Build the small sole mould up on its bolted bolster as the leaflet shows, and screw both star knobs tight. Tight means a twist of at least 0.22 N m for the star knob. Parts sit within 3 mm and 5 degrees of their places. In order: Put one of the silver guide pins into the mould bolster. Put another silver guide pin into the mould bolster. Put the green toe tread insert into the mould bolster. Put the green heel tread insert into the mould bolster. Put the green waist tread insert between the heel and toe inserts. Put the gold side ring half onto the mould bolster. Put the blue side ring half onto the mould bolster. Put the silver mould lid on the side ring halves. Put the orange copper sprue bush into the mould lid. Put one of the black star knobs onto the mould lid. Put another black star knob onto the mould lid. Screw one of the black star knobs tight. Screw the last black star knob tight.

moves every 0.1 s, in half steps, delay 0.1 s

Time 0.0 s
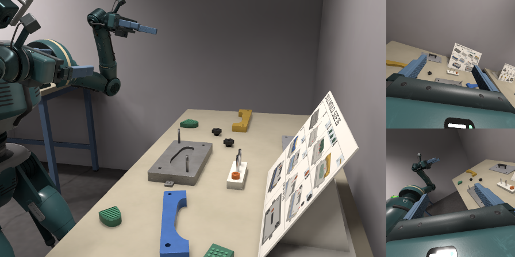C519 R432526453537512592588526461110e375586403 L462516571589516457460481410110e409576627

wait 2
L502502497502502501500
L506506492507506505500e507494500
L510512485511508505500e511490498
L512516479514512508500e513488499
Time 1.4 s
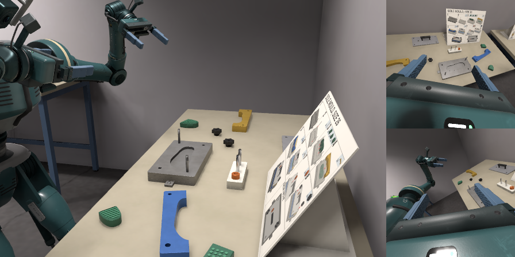C519 R432526453537512592588526461110e375586403 L469530559566553446435504424110e417564627

L511544498532526520500e505460506
L508544506530524521500e504466505
L505542513526522518500
L502540518523520519500e494468508
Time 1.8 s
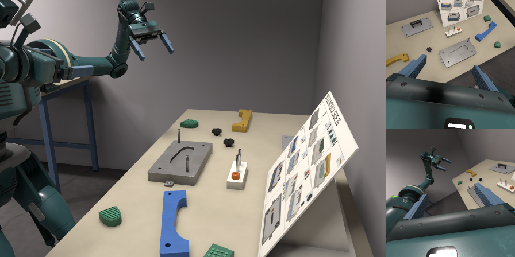C519 R432526453537512592588526461110e375586403 L471540560545575452420511441110e418555628

L501536523521518519500e495468507
L501534527518516520500e491472509
L499530529515514518500e493478507
L498526528511512515500e489484509
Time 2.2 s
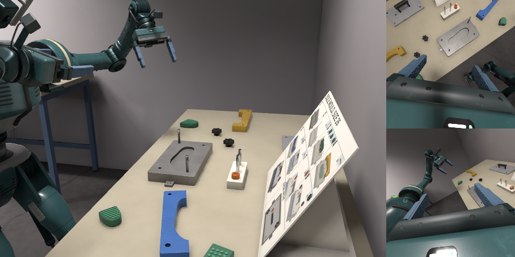C519 R432526453537512592588526461110e375586403 L471547565528586458412506453110e417549630

L497522525508510513500e494486505
L497518522505508511500e491488506
L497514518504506508500e494492505
L496508512504504505500e496494502
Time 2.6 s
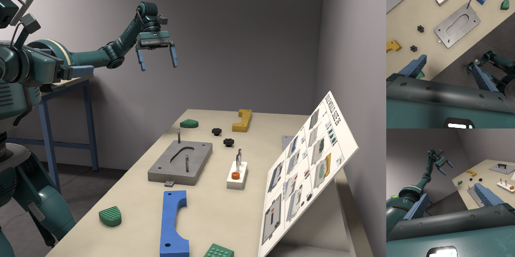C519 R432526453537512592588526461110e375586403 L471551570519590461409501459110e415546631

L498504506e499496502
Le499498502
hold
hold
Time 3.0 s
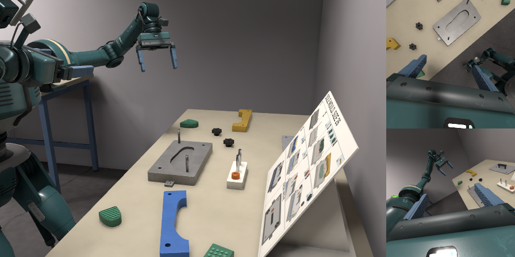C519 R432526453537512592588526461110e375586403 L470552571518591462409500459110e414546631

R511528495495520514496 L527514472498492499493
R523556492492540529492 L553528445497484498484
R529574486492552536500 L570538427497480498500
R528578485491554538496e448504476 L573538424496478495489
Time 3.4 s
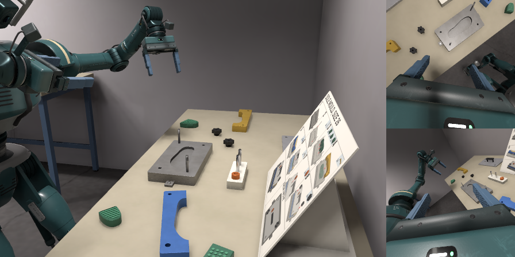C519 R436536451555523580571537440102e367587399 L479557561522590462413500451094e424552624

R525578486489554536500e460498480 L572538426496478495500
R525578486489554536495 L572536426496478495492
R524578483489554536500 L573536427496478495500
R521576483491554538496 L572538426495478494492
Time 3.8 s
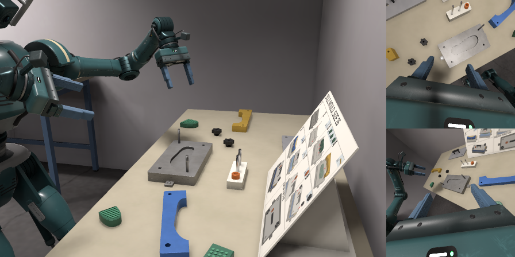C519 R441552448573545552531546417093e360586395 L494564545530588463422501438078e436558611

R519576484491554538500 L572538426495478494500
R517578483490554539496 L573538427496478495491
R518578481490554539500 L573538427496478495500
R515576481490554539496 L573538427496478495492
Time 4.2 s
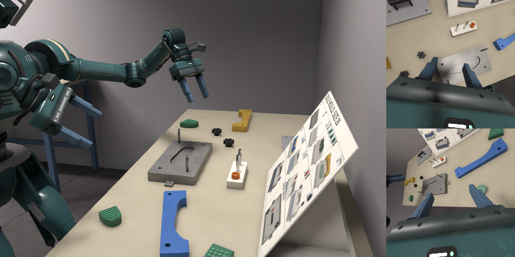C519 R445569444571568519483542411085e367583396 L509572529539586466432501426061e445562597

R513576485489554536500e553490525 L572538428496478495500
R510574485489554536496e551470514 L572536428496478492491
R510574485490556539500e551452507 L573536427496478492500
R509574484490556539495e552448509 L572538428496478495492
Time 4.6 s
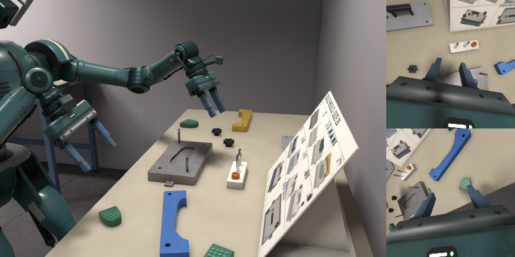C519 R448585441551585488440526425077e377577399 L524580514546583470445501417044e451564579

R506576487490554539500e552456519 L572538428496478495500
R505578489490550535500e548458522 L566542434496478495500
R503576492493538527500e533468516 L548550453496484495500
R502570494496524517500e518482510 L527554475498490496500
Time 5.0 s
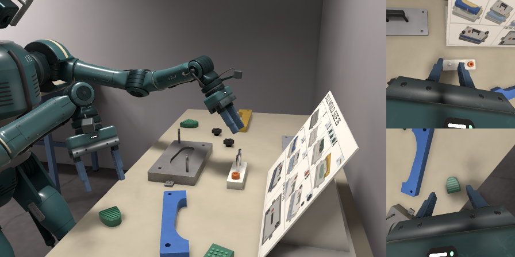C519 R449599438523593471415505448072e386570402 L536588501552582475456500410036e453562564

R500544497497512508500e508494506 L513538492
R500516500e503494500 L504514498498500499497
Re500498497 L500502503500500500497
L500500503
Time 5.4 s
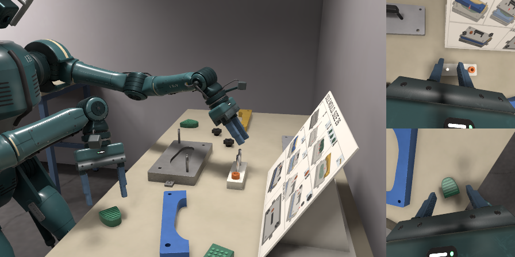C519 R449606438516593467411500455072e388567403 L538594499553581475459500409033e452564559

hold
hold
hold
L499520502498500499500
L500542503
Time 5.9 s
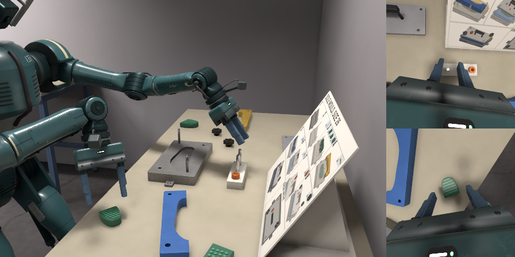C519 R449606438516593468411500455072e388568403 L538594499553581476459500409033e452565559

L500552503498500499500
L500546500
L500544500
L500540500
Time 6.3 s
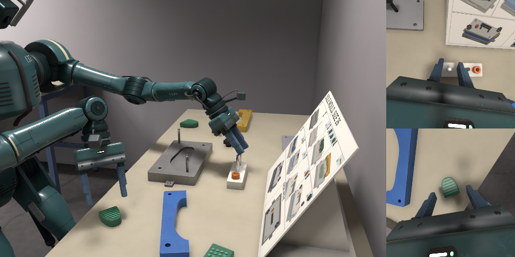C519 R449606438516593468411500455072e388568403 L538603499554580475459499409033e451568559

L498526499
hold
hold
L500500500500500500467
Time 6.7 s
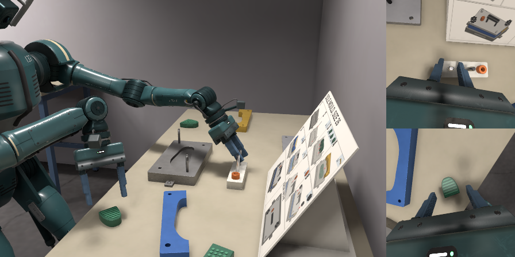C519 R449606438516593468411500455072e388568403 L538609499554580475459499409033e450571559

hold
hold
hold
hold
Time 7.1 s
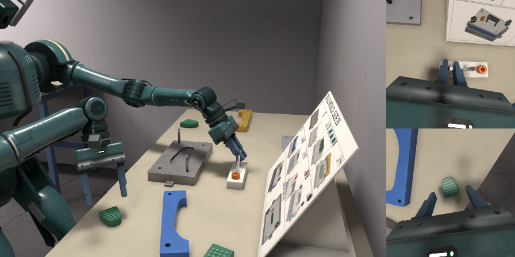C519 R449606438516593468411500455072e388568403 L538609499554580475459499409010e450571559

hold
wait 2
L500482500
L500462500
L502448501
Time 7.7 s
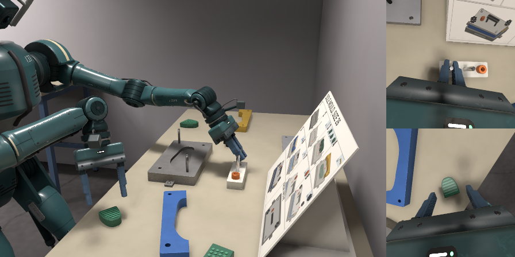C519 R449606438516593468411500455072e388568403 L538608499554580475459499409008e450570559

L497448505500498500500
L483458525500494500500
L466470549500488500500
L451488573500482500500
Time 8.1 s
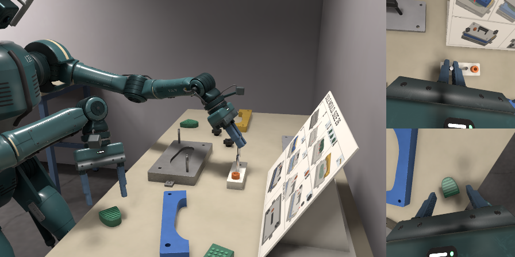C519 R449606438516593468411500455072e388568403 L536597502555580477462499408009e451568567

L442496586499478502500
L439502591499476502500
L436502592500476503500
L436504592502476501500
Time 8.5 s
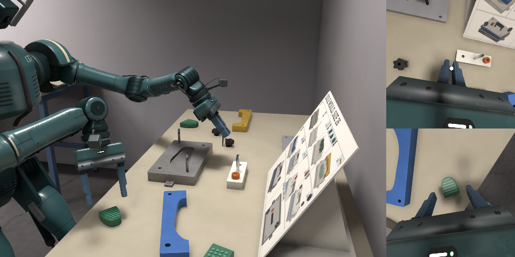C519 R449606438516593468411500455072e388568403 L524595520558580485477499403009e446572586

L438508589500476500500
L453522567499482502500
L470534543500488503500
L486528520
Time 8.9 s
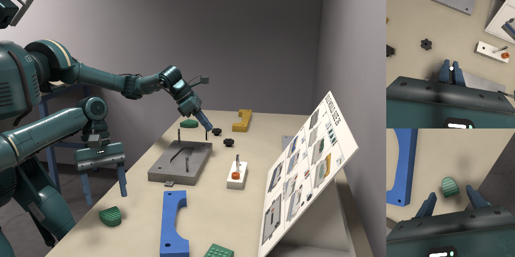C519 R449606438516593468411500455072e388568403 L514597535559580493490498401009e440573598

L495514507
hold
hold
hold
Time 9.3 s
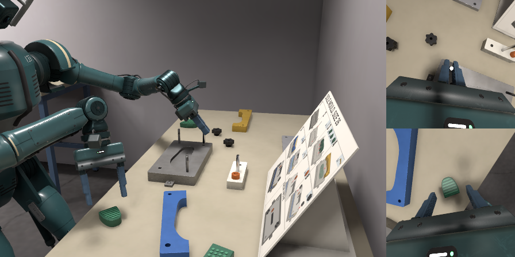C519 R449606438516593468411500455072e388568403 L512601538559581495492499400009e439574600

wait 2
L498502503
L497506508500500497500
L498512506
L499516502
L500518500
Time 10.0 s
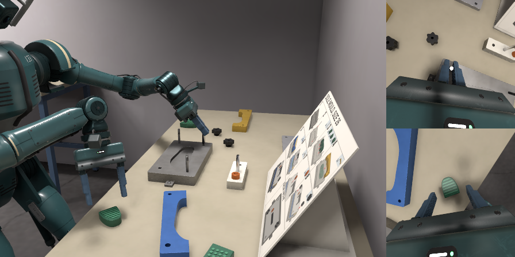C519 R449606438516593468411500455072e388568403 L512602539560580494492499400009e437575602

L500520500
L502522501
L502520501
hold
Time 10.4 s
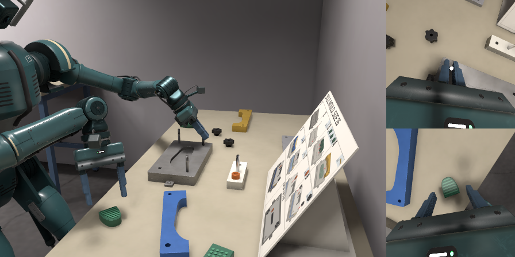C519 R449606438516593468411500455072e388568403 L512606539559580494492499400009e437576602

L500504500
hold
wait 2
L502502501502500501511
hold
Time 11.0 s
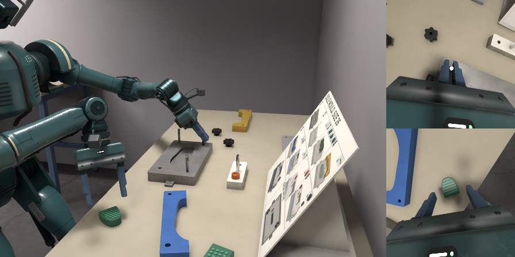C519 R449606438516593468411500455072e388568403 L512608539560580494492499400009e437577602

L502502501500500500500
hold
L500474500
L500430500
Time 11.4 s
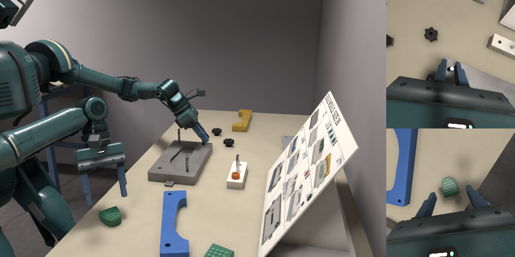C519 R449606438516593468411500455072e388568403 L512608539559580495492499400020e437576602

L504406491500502500500
L511418474500506500500
L525448447500510500504
L538474421500516500500
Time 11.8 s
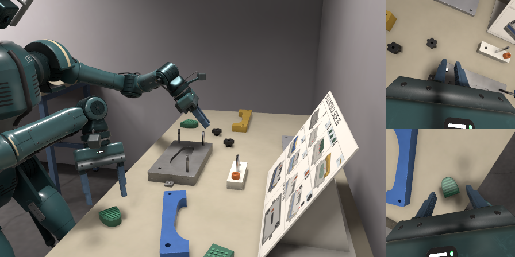C519 R449606438516593468411500455072e388568403 L513592536559580493490499400020e441572599

L546492403502518501507
L548496397500520500500
L548496397500520500503
L547496398500520500500
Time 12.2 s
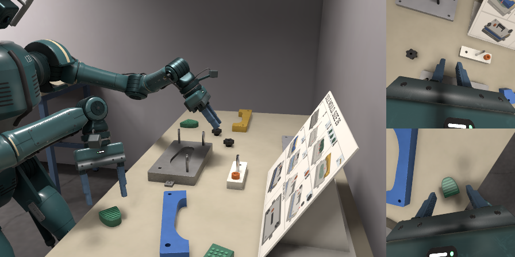C519 R449606438516593468411500455072e388568403 L523589515557581485476499403030e450569577

L547498398500520500503
L545500400498520499500
L540512415498518499500
L527534443500512497500
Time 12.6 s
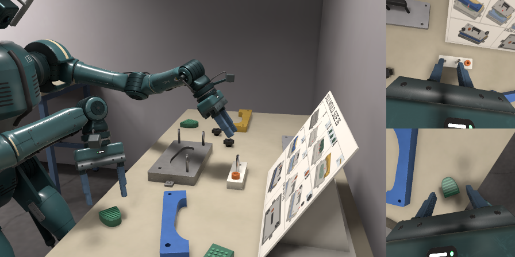C519 R449606438516593468411500455072e388568403 L532589494554581477463498407033e452563557

L515538471
L504524491500502500500
L501508498
hold
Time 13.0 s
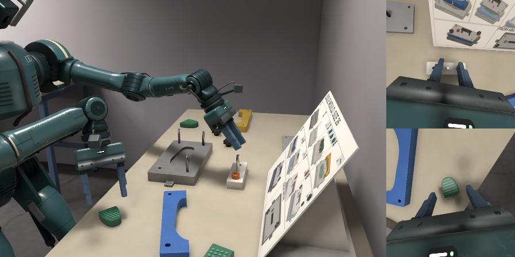C519 R449606438516593468411500455072e388568403 L535594488553581475459499409033e452563552

hold
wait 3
L504520501
L506540502498500499500
L504550501
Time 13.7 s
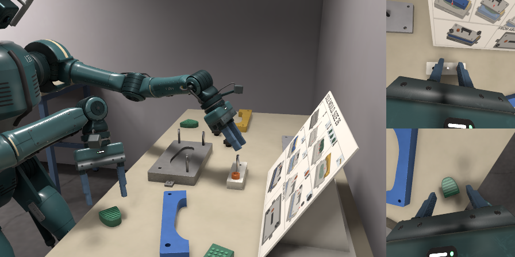C519 R449606438516593468411500455072e388568403 L535597488553581475459499409033e451565552

L503546500
L500542500
L498538499
L500524500
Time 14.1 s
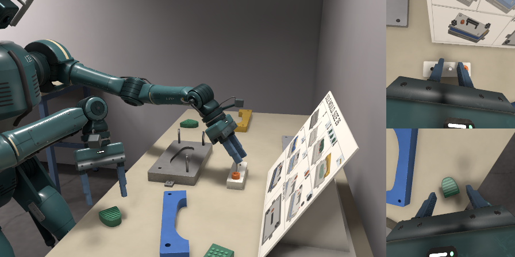C519 R449606438516593468411500455072e388568403 L536606488554580474459498409033e450569552

hold
L500500500
L500500500500500500467
hold
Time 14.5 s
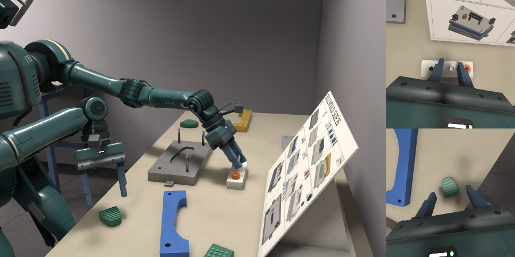C519 R449606438516593468411500455072e388568403 L536609488554580474459498409033e450569552

hold
hold
hold
hold
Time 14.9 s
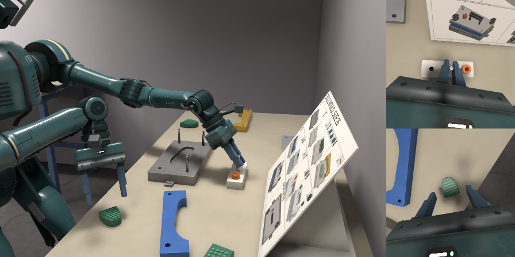C519 R449606438516593468411500455072e388568403 L536609488554580474459498409009e450569552

hold
hold
L500482500
L500464500
L500450500
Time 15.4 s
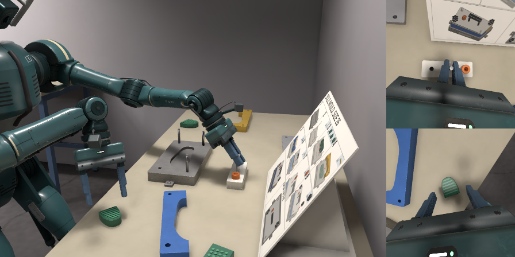C519 R449606438516593468411500455072e388568403 L536606488554580474459498409009e450569552

L496450502
L478452511500504500500
L454460527500508500500
L433470541500512500500e492530585
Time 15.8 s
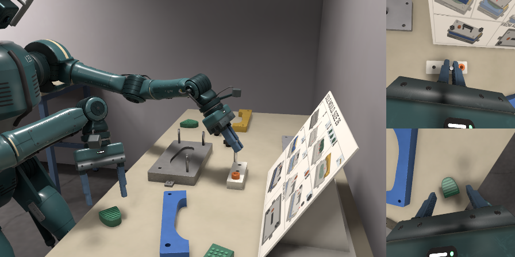C519 R449606438516593468411500455072e388568403 L533596490553580474457499410009e451565555

L418476548500514500500
L410482542502516501500
L404486536500516503500
L399494519500518503500
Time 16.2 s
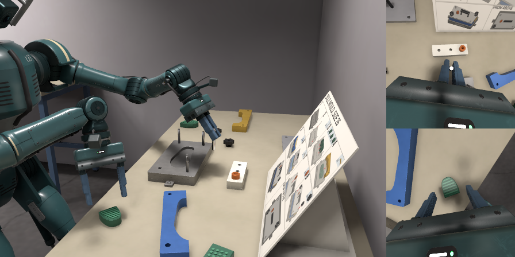C519 R449606438516593468411500455072e388567403 L513590500551580468447499415009e448572577

L397504504500518503500
L398512482502518501500
L400518469500518500500
L404524462500516500500
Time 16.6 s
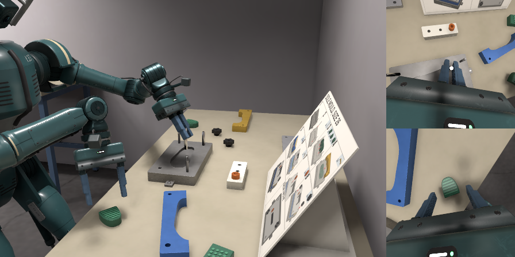C519 R449606438516593468411500455072e388567403 L494592499547580463438499422009e445575584

L410528461500516503500
L434536469500512503500
L459544481500508500500
L481530492
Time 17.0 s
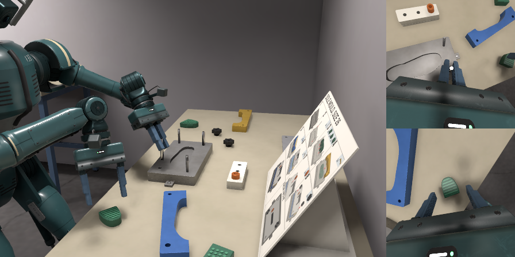C519 R449606438516593468411500455072e388567403 L478598492542581459431499428009e443579584

L494512498
hold
hold
hold
hold
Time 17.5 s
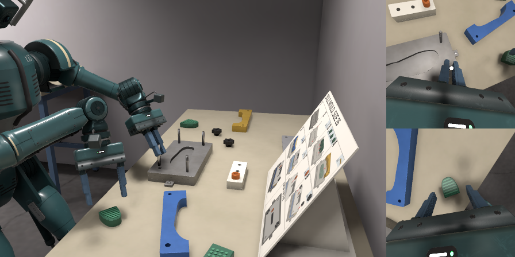C519 R449606438516593468411500455072e388567403 L476601492542580458430499429009e442581585

hold
L500502500499500502500
L502506501
L502514501
L500518500
L500520500
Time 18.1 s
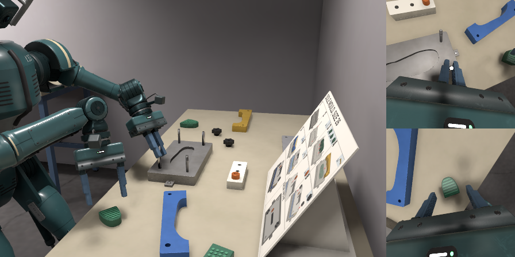C519 R449606438516593468411500455072e388567403 L477603492542580458430498429009e441582585

L500520500
L500520500
L500518500
L500512500
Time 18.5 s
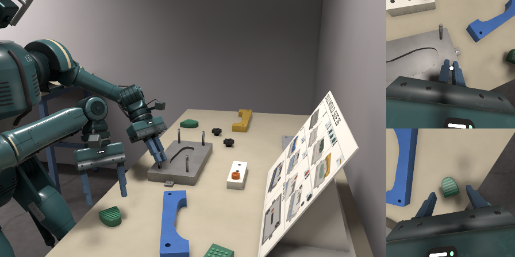C519 R449606438516593468411500455072e388567403 L477607492542580458430498429009e440584586

hold
hold
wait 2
L499504502502500501511
hold
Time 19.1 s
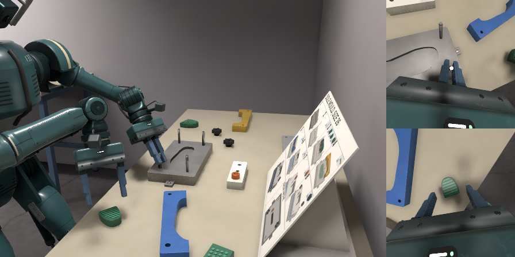C519 R449606438516593468411500455072e388567403 L477608492542580457430498429009e440584586

L500500500
hold
L501474498
L501430498
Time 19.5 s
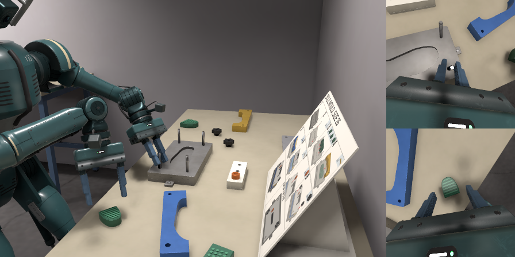C519 R449606438516593468411500455072e388567403 L476608492541581458430499428020e440584586

L501406508500496500503
L505418528499488502500
L512448557500478503507
L517474587502466504500
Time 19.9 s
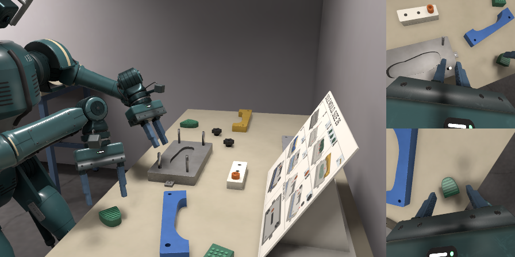C519 R449606438516593468411500455072e388567403 L477593494543581459433498426023e444578585

L522490605501458506506
L523496611501456506500
L521498613501456506507
L520498611504456505500
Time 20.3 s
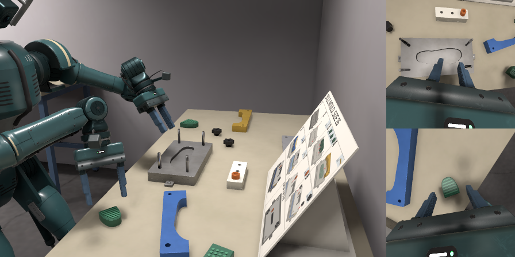C519 R449606438516593468411500455072e388567403 L482589515550583473456497410035e441575596

L520500611504456505506
L519502613501456506500
L519504613501456506507
L519506613501454506500
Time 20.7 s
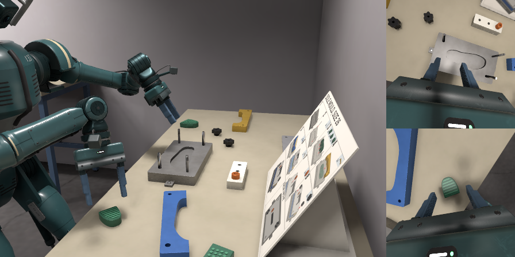C519 R449606438516593468411500455072e388567403 L486589538552585490486497401048e434571609

L518508610501454506506
L519510613499454504500
L517514612499456504507
L515516611499456504500
